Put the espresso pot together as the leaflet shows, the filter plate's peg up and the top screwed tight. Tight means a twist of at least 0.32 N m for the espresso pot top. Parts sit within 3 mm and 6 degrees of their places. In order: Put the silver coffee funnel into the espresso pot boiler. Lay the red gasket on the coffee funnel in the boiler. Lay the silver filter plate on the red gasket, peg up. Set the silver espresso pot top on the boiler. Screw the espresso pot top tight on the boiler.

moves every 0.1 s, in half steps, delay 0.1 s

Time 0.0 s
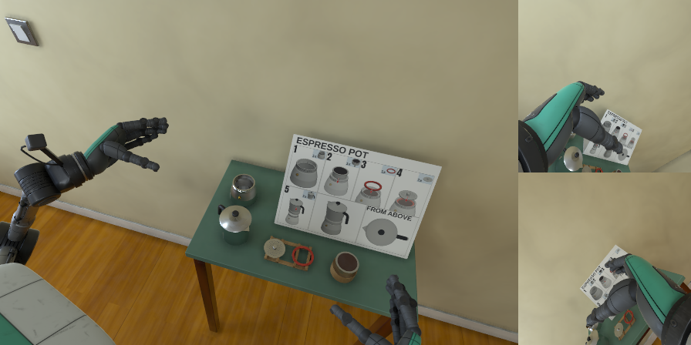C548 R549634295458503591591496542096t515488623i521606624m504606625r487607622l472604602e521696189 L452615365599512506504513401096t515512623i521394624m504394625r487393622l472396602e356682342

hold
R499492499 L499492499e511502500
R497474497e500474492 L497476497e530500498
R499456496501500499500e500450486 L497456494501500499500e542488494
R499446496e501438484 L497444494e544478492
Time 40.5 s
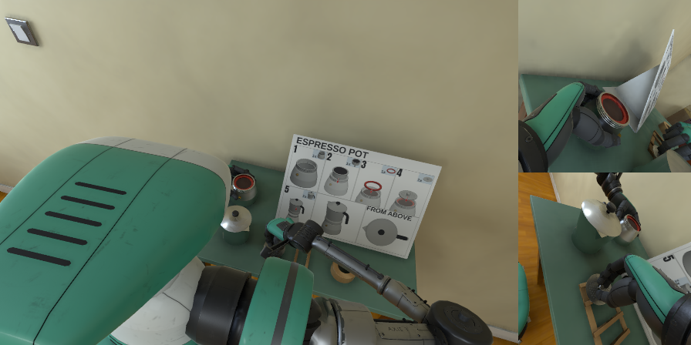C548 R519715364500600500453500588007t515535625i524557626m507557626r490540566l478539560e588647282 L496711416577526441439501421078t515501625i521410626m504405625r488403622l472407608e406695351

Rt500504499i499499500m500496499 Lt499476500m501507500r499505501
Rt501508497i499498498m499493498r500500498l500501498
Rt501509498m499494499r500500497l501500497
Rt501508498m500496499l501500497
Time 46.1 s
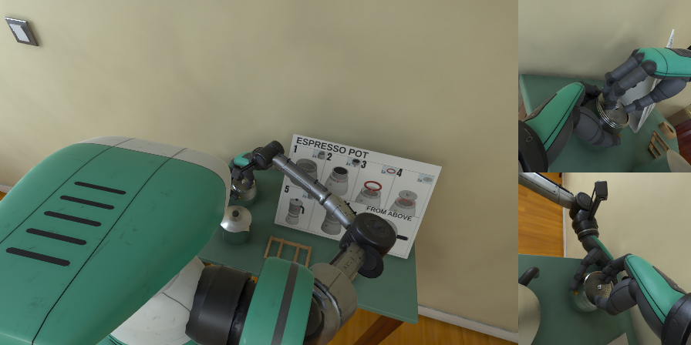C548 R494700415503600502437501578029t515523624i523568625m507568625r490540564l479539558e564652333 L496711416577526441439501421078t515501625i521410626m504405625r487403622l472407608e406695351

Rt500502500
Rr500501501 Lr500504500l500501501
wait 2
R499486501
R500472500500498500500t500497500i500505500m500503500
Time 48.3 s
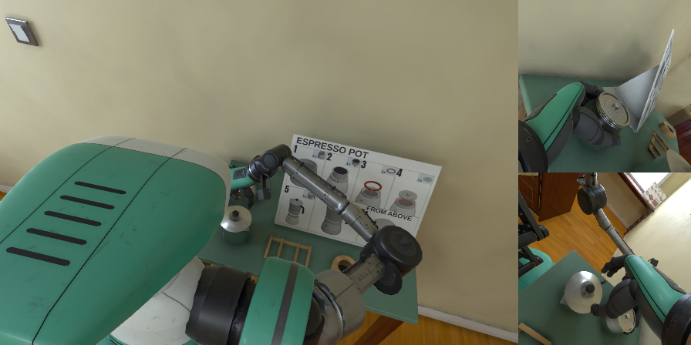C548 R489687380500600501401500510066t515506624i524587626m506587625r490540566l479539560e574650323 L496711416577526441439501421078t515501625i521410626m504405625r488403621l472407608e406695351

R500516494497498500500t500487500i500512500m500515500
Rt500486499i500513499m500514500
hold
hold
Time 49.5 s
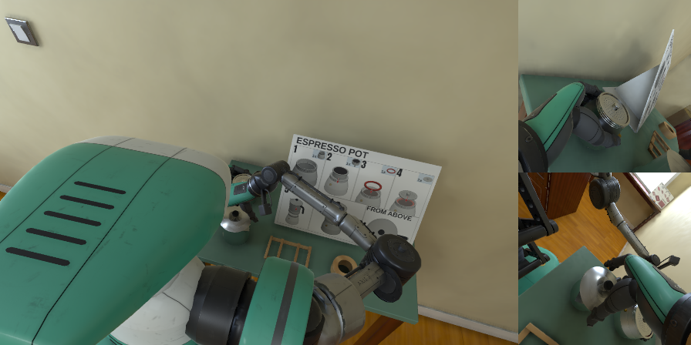C548 R490699377500600500400500508096t515488623i524606624m506606625r490540566l479539560e574654320 L496711416577526441439501421078t515501625i521410626m504405625r487404622l473408608e406695351

hold
R500500500
Rt500506502i500497501m500497500
Rt500509502i500492501m500492500
Rt500504501i500489501m500488500
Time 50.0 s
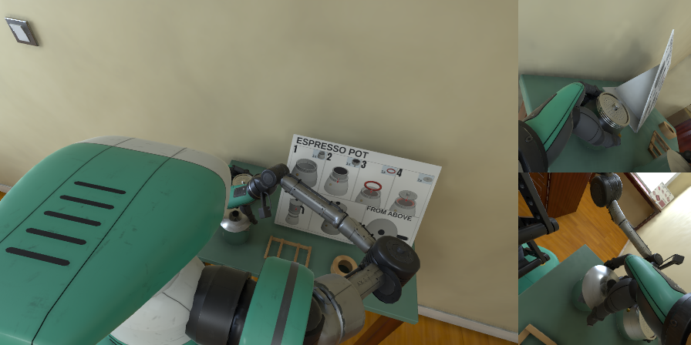C548 R490701377500600500400500508096t515490623i524604625m506604625r490540566l479539560e574655320 L496711416577526441439501421078t515501625i521410626m504405625r487404622l473408608e406695351

Rt500506502i500498501m500500501
Rt501517504i499498502m500499501r500500497l500500498
Rt501526504i499493502m500494500l501500497
Rt501525503i499486503m500490500r500500497
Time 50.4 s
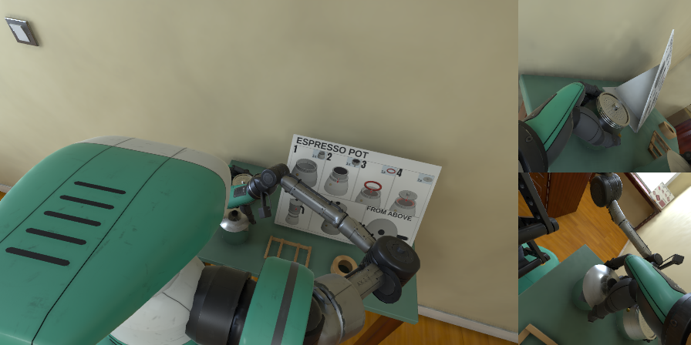C548 R490701377500600500400500508092t515495625i524603625m506600626r490540565l478539559e574655320 L496711416577526441439501421078t515501625i521410626m504405625r487404622l473408608e406695351

Ri499483503m500489500r500500497l501501497
Rr500500497
Rt500522502r500500497l500500498
Ri499486503r500500497l500500498
hold
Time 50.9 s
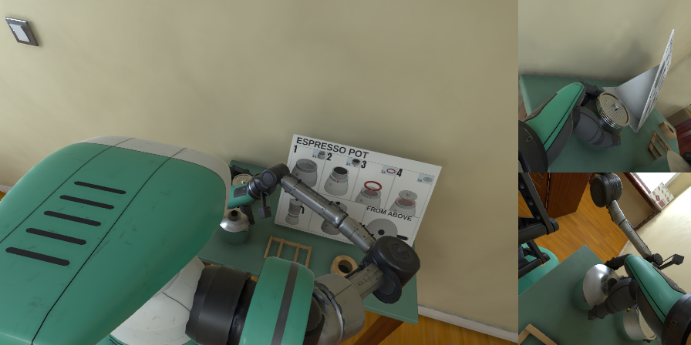C548 R489701377500600500400500508089t515496625i524601626m506599626r490540561l479540555e574655320 L496711416577526441439501421078t515501625i521410626m504405625r487404622l473408608e406695351

R500490500r500501497l500501498
R500476500
R500450500
R499426501i498485503r499501499l500501498e506466511
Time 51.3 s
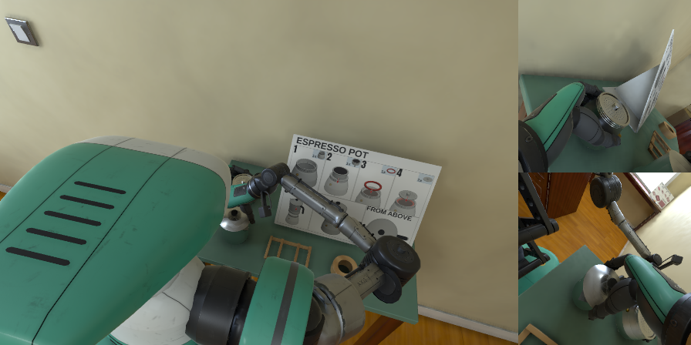C548 R490699377500600500400500508089t515496625i524602626m506599626r490541557l479541553e574654320 L496711416577526441439501421078t515501625i521410626m504405625r487404622l473408608e406695351

R500410506 Lr501504500l499502501
R502406516
R503412534r500502499
R507424556
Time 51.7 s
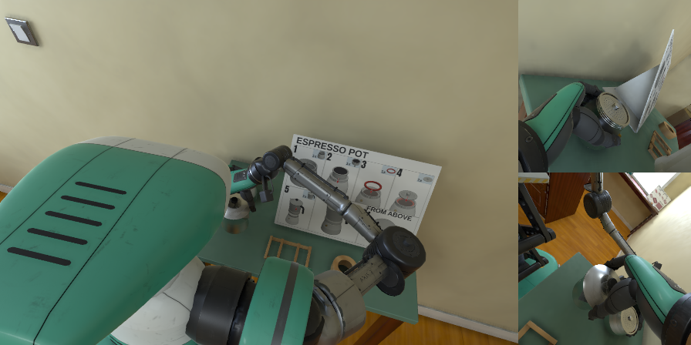C548 R490683378500600500400500508089t514496625i524602626m506599626r490542556l478542551e574648323 L496711416577526441439501421078t515501625i521410626m504405625r488404622l472408608e406695351

R508442575
R510456588500498500500
R512472595499498499500e452478553
R512482597e446478553
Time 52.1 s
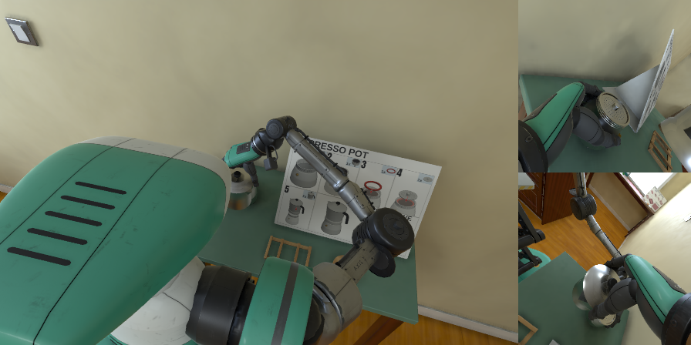C548 R491671392500600500400500508089t514496625i524602626m506599626r490543556l478542551e568643332 L496711416577526441439501421078t515501625i521410626m504405625r488404622l472408608e406695351

R510494593500500500500e444482549
R510502585e446486542
R507512565
R506518539501500499500 Li499510500r500505501l501501500
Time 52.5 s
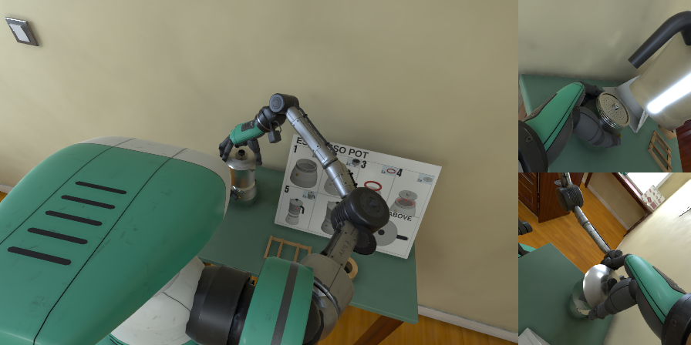C548 R494669410500600498400500507089t514496625i524602626m506599626r490543556l478542551e557640342 L496711416577526441439501421078t515501625i521410626m504405625r488404622l472408608e406695351

R502518518
R502510507
hold
hold
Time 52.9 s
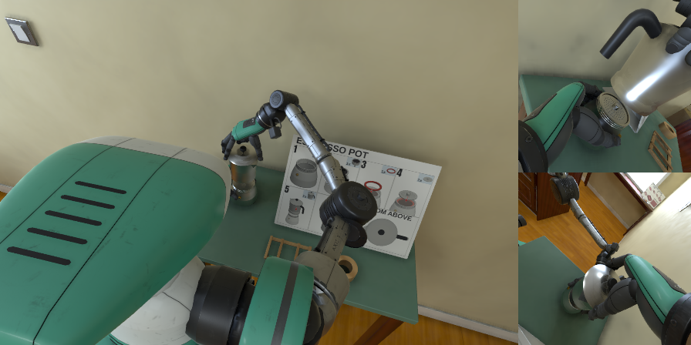C548 R494672416500600498400501507089t514496625i524602626m506599626r490543556l478542551e553640344 L496711416577526441439501421078t516501625i521411626m504406626r488404622l473408608e406695351

Rt501521502 Lr501504500l499500500
R501500499
R504510499499500501500
R506520497
R504526499
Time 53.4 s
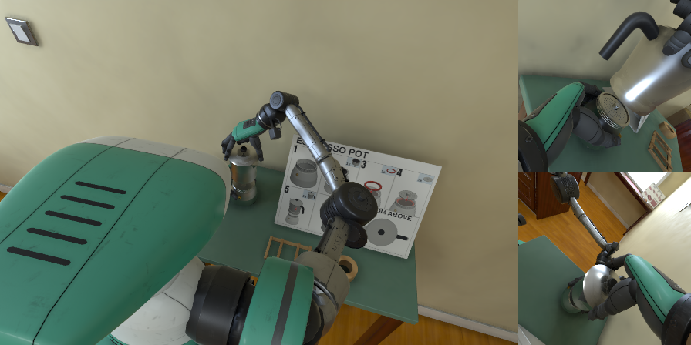C548 R495673416500600499400500507089t514496625i524601626m506599626r490543556l478542551e553640344 L496711416577526441439501421078t516501625i521411626m504406626r488404622l473408608e406695351

R501524499
R500516500
hold
hold
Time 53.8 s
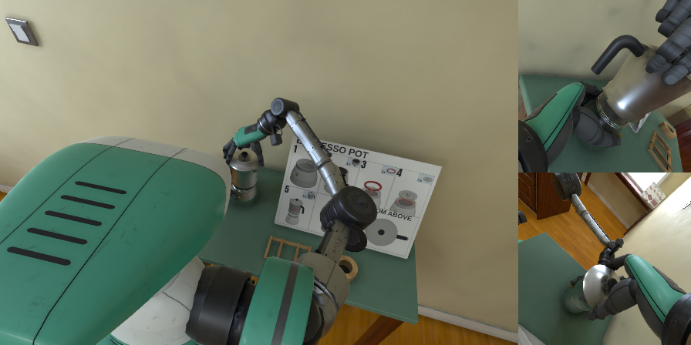C548 R495678415500600498400500507089t514496625i524601626m506599626r490543556l478542551e554643343 L496711416577526441439501421078t516501625i521411626m504406626r488404622l473408608e406695351

hold
R497504500
R496512499
R496520499
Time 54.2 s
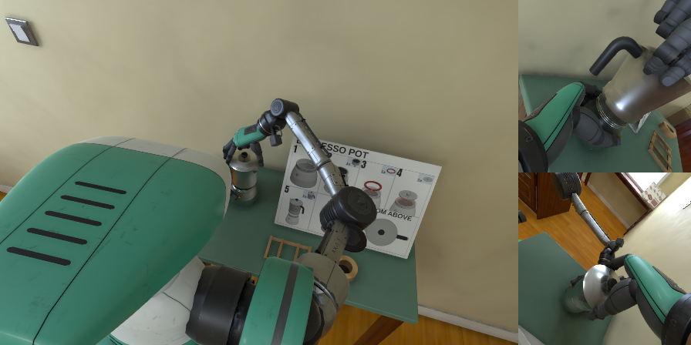C548 R495679416500600498400500507089t514496625i524601626m506599626r490543556l478542551e554643343 L496711416577526441439501421078t516501625i521411626m504406626r488404622l473408608e406695351

R499520499
R500518500
R500516500
R500510500
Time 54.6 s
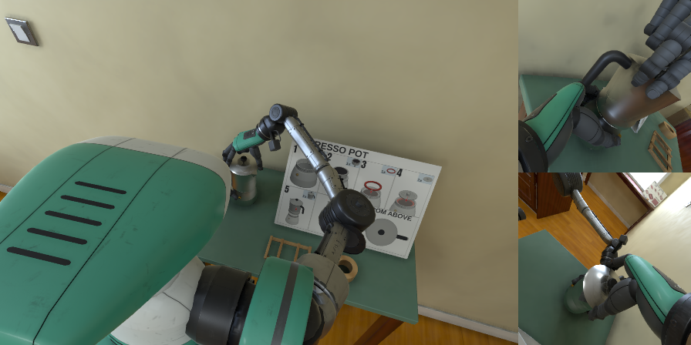C548 R495683416500600498400500507089t514496625i524601626m506599626r490543556l478542551e553645343 L496711416577526441439501421078t515501625i521411626m504406626r488404622l473408608e406695351

hold
hold
R500502500503514500500
R500502500504528499500e529500481
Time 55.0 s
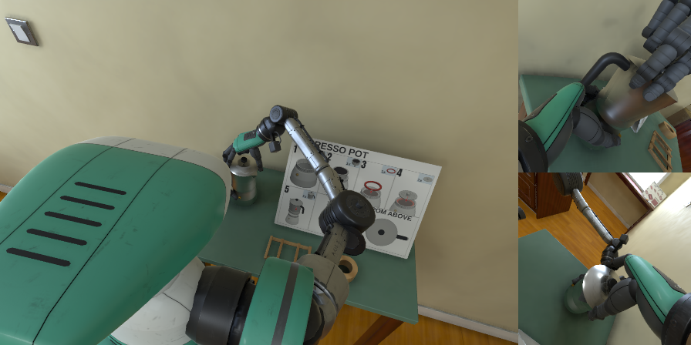C548 R495684415499600498400500507089t515496625i524601626m506598626r490543556l478542551e553646343 L496711416577526441439501421078t515501625i521410626m504406626r488404622l473408608e406695351

R500502500503548497500
R501502501500564497500
R501502501500582500500
R503502500501594499500e543480469
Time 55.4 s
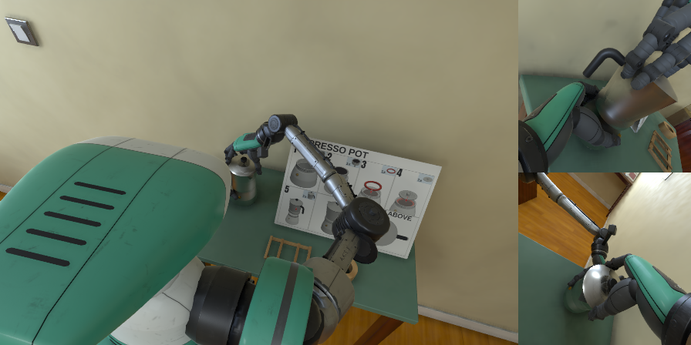C548 R495684415500600500409500542089t515496625i524601626m506598626r490543556l478542551e560646338 L496711416577526441439501421078t515501625i521410626m504406626r488404622l473408608e406695351

R503502500501602499500
R501502501499604499500
R501502501500604500500
R501500501499604499500
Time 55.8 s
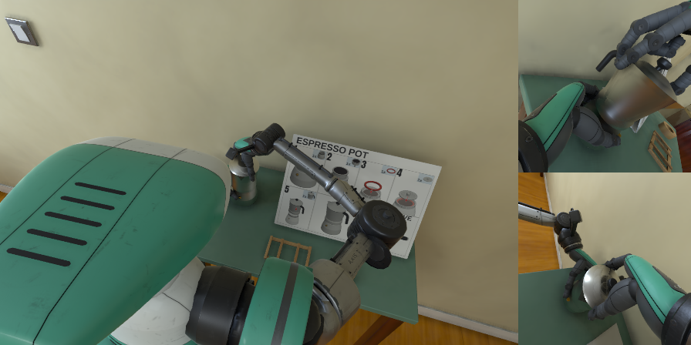C548 R494684415500600500456500590089t515496625i524601626m506598626r490543556l478542551e566642334 L496711416577526441439501421078t516501625i521410626m504405625r488404622l472407608e406695351

R501500501499604499500
R501500501499604499500t500520502m500490501e447492543
R500500500500604500500
R500500500499604499500
